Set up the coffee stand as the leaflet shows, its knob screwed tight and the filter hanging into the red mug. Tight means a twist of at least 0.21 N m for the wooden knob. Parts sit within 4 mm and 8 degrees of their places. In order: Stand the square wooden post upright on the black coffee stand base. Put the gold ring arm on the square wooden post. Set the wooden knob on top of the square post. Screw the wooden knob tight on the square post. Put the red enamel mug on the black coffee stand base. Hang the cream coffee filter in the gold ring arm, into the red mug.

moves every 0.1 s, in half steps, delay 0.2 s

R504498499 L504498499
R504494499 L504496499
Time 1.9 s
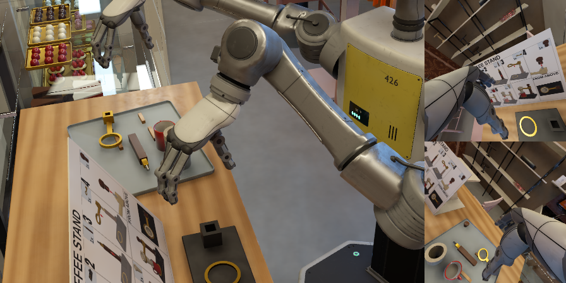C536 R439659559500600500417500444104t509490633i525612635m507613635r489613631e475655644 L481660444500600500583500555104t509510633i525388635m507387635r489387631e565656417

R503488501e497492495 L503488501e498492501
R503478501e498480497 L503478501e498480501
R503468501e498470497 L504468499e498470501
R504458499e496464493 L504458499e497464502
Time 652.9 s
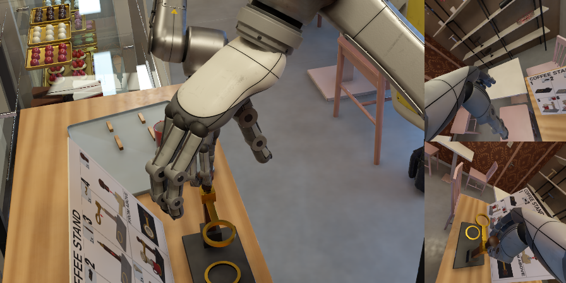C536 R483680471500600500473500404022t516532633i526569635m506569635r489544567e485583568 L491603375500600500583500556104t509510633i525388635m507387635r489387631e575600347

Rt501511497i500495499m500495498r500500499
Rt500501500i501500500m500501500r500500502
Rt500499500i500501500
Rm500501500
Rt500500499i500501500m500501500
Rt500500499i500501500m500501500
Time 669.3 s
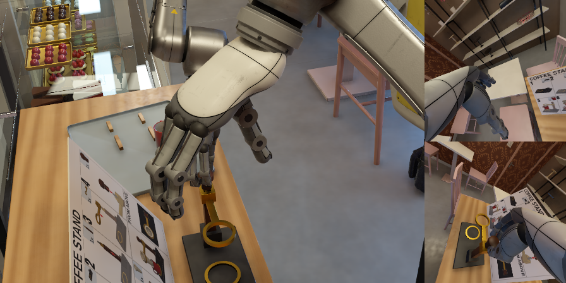C536 R483680471500600500473500404024t515531634i526570635m506570635r489544565e485583568 L491603375500600500583500556104t509510633i525388635m507387635r489387631e575600347

Rt500500499i500502500m500501500
Rt500499500i500502500m500502500
Rt500498500i500503500m500503500
Rt500498500
hold
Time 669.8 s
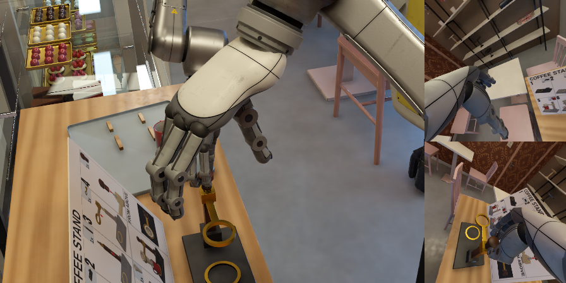C536 R483680471500600500473500404028t515528634i525572635m506572635r489544566e485583568 L491603374500600500583500556104t509510633i525388635m507387635r489387631e575600347

Rt500498500i500501500m500501500r500500502
Ri500502500m500502500r500499503
Rr500499504
Rt500499501r500500503
Ri500501501
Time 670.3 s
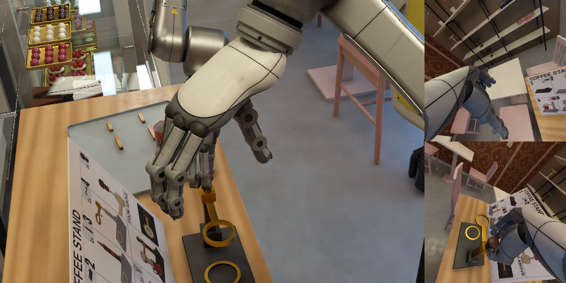C536 R483680471500600500473500404034t515526634i526576635m506576635r489543569e485583568 L491603374500600500583500556104t509510633i525388635m507387635r489387631e575600347

Rt500503501i500498501m501498501
Rt501506500i500496501m501496501
Rt501506500i500494500
Rt501505500i500494500m500495500
Rt500504499i500498499m499499499
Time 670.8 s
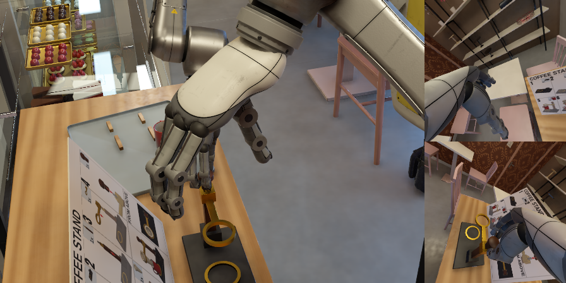C536 R483680471500600500473500404031t515528635i526575636m507574635r489544571e485583568 L491603374500600500583500556104t509510633i525388635m507387635r489387631e575600347

Rt501511497i499496498m499496498r500500498
Rt501517495i499493498m499494497r500500497
Rt501517495i499493498m500493498r500500497
Rt501519493i499491497m500492497r500500497
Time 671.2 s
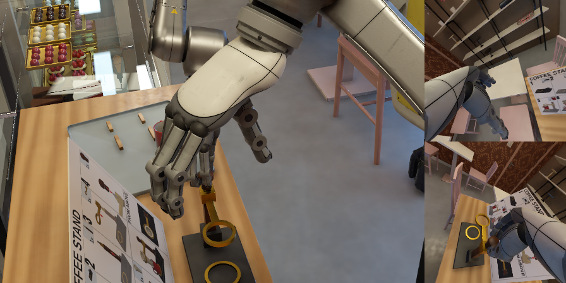C536 R483680471500600500473500404023t515532634i525570635m506571635r489544569e485583568 L491603375500600500583500556104t509510633i525388635m507387635r489387631e575600347

Rt501519493r500500497
Rt501520494i499490497m500491497r500500497
Rt501521494r500500497
Rt501522493i498489497m500491497r500501497
Rt501512497i499495499m500495499r500500499
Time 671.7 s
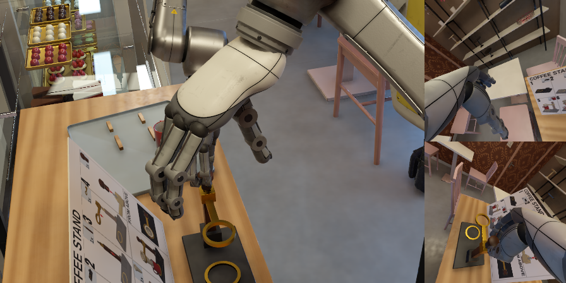C536 R483680471500600500473500404022t516532634i526569635m507570634r489544565e485583568 L491603375500600500583500556104t509510633i525388635m507387635r489387631e575600347

Rt500500499i499500500m500500499r500500502
Rt500499500i500501500m500501500
hold
Rt500500499i500501500m500501500
Ri500502500m500502500
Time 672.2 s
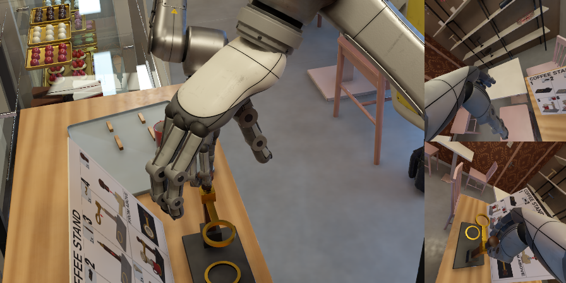C536 R483680471500600500473500404026t515529634i526570635m507571635r489544566e485583568 L491603374500600500583500556104t509510633i525388635m507387635r489387631e576600347

Rt500497500i500504500m500505500
Ri500503500m500504500
Rm500502500
Rt500498500i500501500r500500502
Ri500502500r500499504
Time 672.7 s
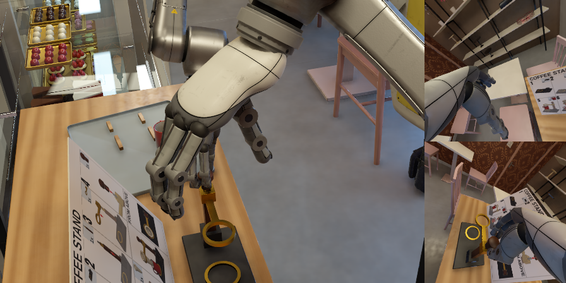C536 R483680471500600500473500404032t515527634i526574635m507576635r489544566e485583568 L491603374500600500583500556104t509510633i525388635m507387635r489387631e575600347

Rm500501500r500499504
Rt500499500r500500503
hold
Rt500503500i500497500m500497500r500500501
Rt501504500i500496500r500500501
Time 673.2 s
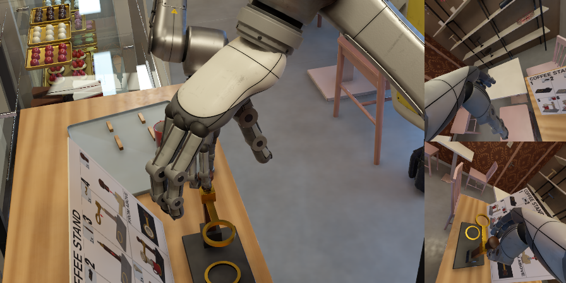C536 R483680471500600500473500404035t514525634i526576635m507576635r489543571e485583568 L491603375500600500583500556104t509510633i525388635m507387635r489387631e575600347

Rm500496500
Rt500503500i500496500m500496500
Rt500503500i500496500m500496500
hold
Rt500506498m500498499r500500499
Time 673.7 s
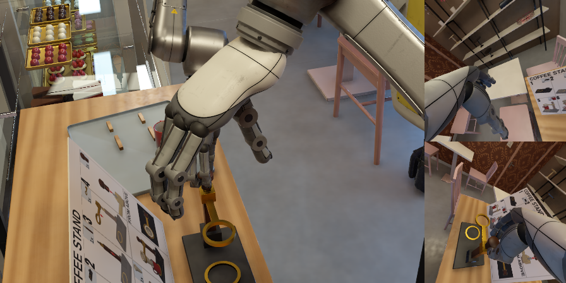C536 R483680471500600500473500404026t515529634i526571635m507572635r489543571e485583568 L491603375500600500583500556104t509510633i525388635m507387635r489387631e575600347

Rt501515495i499495498m500494497r500500497
Rt502523493i498491497m500491496
Rt502521494r500500497
Rt502521494i499490497m499490497r500500497
Rt501521494r500500497
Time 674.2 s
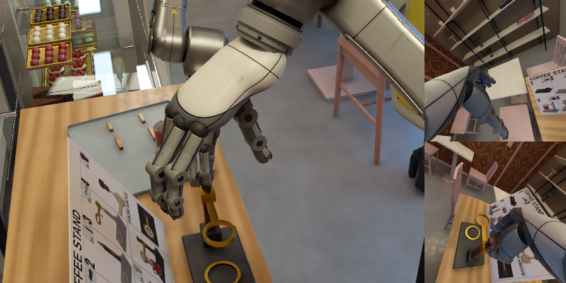C536 R483680471500600500473500404022t516532633i525569635m507570634r489543568e485583568 L491603375500600500583500556104t509510633i525388635m507387635r489387631e575600347

Rt501521493r500500497
Rt501520493i498490497m500490496r500501497
Rt501519494r500501497
Rt500510498i499495499m500495499r500500499
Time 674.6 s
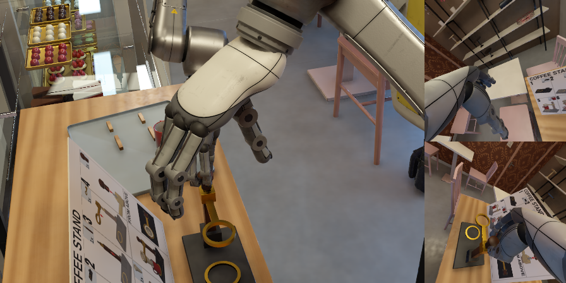C536 R483680471500600500473500404021t516532633i526569635m506570635r489544565e485583568 L491603375500600500583500556104t509510633i525388635m507387635r489387631e575600347

Rt500501500i501500500m499500500r500499502
Rt500499500i500501500m500501500
Ri500501500
Ri500501500m500501500
Rt500500499i500501500m500501500
Rt499497500i500504500m500505500
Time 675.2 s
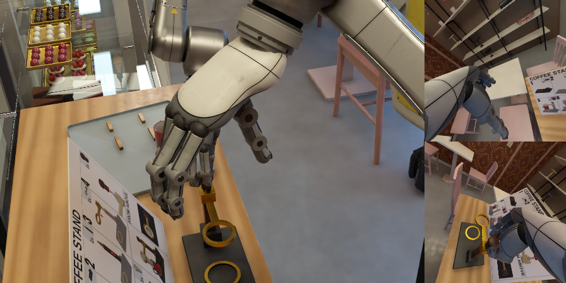C536 R483680471500600500473500404026t515529634i526571635m506572635r489543565e485583568 L491603374500600500583500556104t509510633i525388635m507387635r489387631e575600347

Rt499496500i500504500m500504500
hold
Ri500502500r500500503
Ri500502500m501501500r500500504
Rr500500504
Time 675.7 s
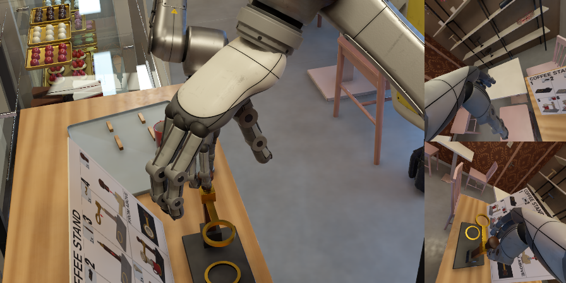C536 R483680471500600500473500404033t514526634i526575635m506575635r489543566e485583568 L491603374500600500583500556104t509510633i525388635m507387635r489387631e575600347

Rr500500503
Rr500500502
Rt500503500i499497500m500497500
Rt501504500i499496500m500496500r500500501
Rm500496500
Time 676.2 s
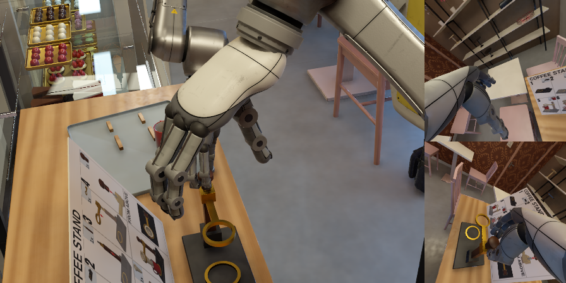C536 R483680471500600500473500404034t515526634i526576635m507576635r489543571e485583568 L491603374500600500583500556104t509510633i525388635m507387635r489387631e575600347

Rt500503500i500496500m500496500
Rt500503500i500496500m500496500
Rt500498500i500499500m500499500
Rt500506499i500499500m500497499r500500499
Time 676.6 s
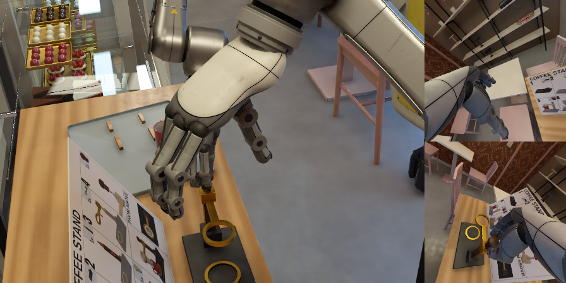C536 R483680471500600500473500404026t515529634i525571635m507571635r489543571e485583568 L491603375500600500583500556104t509510633i525388635m507387635r489387631e575600347

Rt501515496i499495498m500494497r500500497
Rt502520494i499492497m500491496
Rt501519494r500500497
Rt501519495i499491498m499490497r500500497
Rt501515496i499493498m499491497r500500497
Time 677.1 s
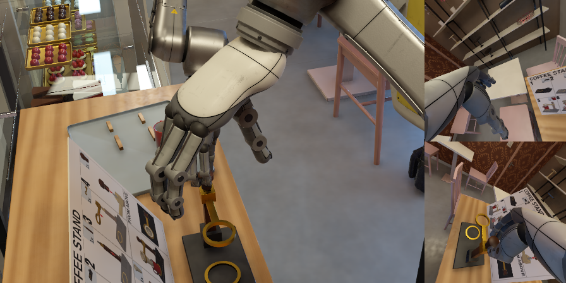C536 R483680471500600500473500404022t516532633i525569634m507570635r489543568e485583568 L491603375500600500583500556104t509510633i525388635m507387635r489387631e575600347

Rt501514497i499494499m499492498r500500497
Rt501514496r500501497
Rt500514496r500501497
Rt500507498i500497499m500496498r500500499
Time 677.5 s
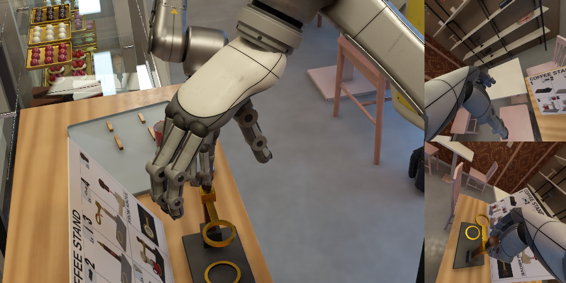C536 R483680471500600500473500404022t515531634i525569635m506570635r489543565e485583568 L491603374500600500583500556104t509510633i525388635m507387635r489387631e575600347

Rt500500499i500500499m500500499r500499502
Rt500499500i500501500m500501500
Rm500501500
Rt500500501i500501500m500501500
Rt500499500i500501500m500502500
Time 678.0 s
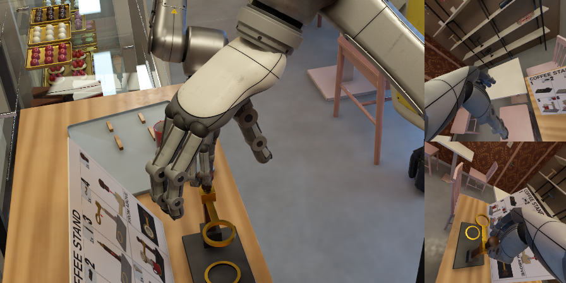C536 R483680471500600500473500404026t515529634i525570635m506571635r489543565e485583568 L491603374500600500583500556104t509510633i525388635m507387635r489387631e575600347

Rt499496500i500504500m500504500
hold
Ri500503500m500503500r500500502
Ri500502500m500502500r500500504
Ri500502500r500500504
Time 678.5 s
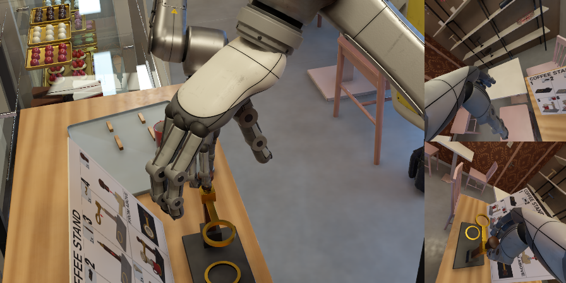C536 R483680471500600500473500404033t514525634i526574635m506575635r489543566e485583568 L491603374500600500583500556104t509510633i525388635m507387635r489387631e575600347

Rr500500504
hold
hold
Rt501503500i500498500m501497500
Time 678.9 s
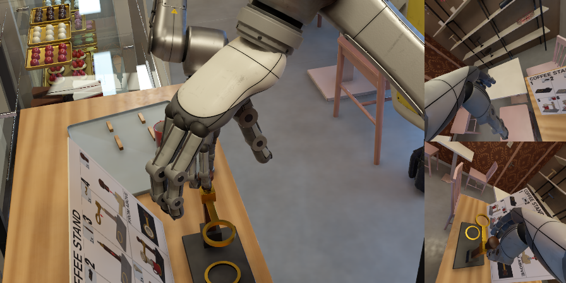C536 R483680471500600500473500404035t514525634i526576635m506576635r489543571e485583568 L491603375500600500583500556104t509510633i525388635m507387635r489387631e575600347

Rt501505500i500497500m501496500
Rm500496500
Rt501504500i500497500m500496500
Rt500501500i500497500m500496500
Rt500499500i500497500
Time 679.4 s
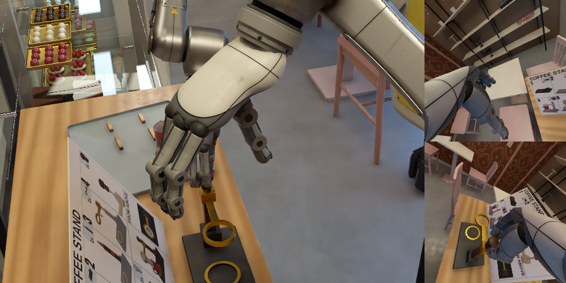C536 R483680471500600500473500404027t515529634i526573635m507572635r489543571e485583568 L491603375500600500583500556104t509510633i525388635m507387635r489387631e575600347

Ri500497500m500501500
Rt501508499i500499500m500498499r500500499
Rt501512497i499498499m499495498r500500497
Rt501512497
Rt501512497i499496499m500494498r500500497
